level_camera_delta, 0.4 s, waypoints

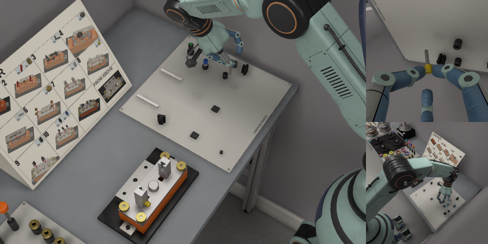R 137 1045 963, 54 84 3, -24 12 96, 25, tips 0 -11 145, 12 9 148, -31 18 147. Base. Camera 1153, 0 81 58, 100 0 0

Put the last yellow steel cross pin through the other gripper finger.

R484495450473441512485t500504499i496495498m500500500 B500500500
